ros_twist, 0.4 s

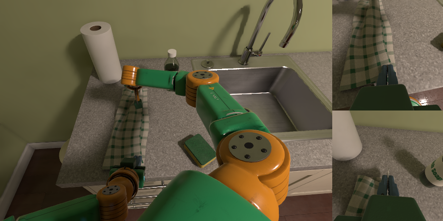R 524 -384 963, 46 -49 -74, -73 -69 0, 3. L 311 -160 927, 42 -53 -74, -78 -62 0, 2. Camera 103 -60 1443, 41 -47 -78, -75 -66 0

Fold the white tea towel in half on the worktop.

right_twist: {linear: {x: 0.005, y: -0.002, z: 0.002}, angular: {x: 0.00, y: 0.00, z: 0.00}}
right_gripper: {position: 0.002}
left_twist: {linear: {x: 0.000, y: 0.000, z: 0.000}, angular: {x: 0.00, y: 0.00, z: 0.00}}
left_gripper: {position: 0.006}
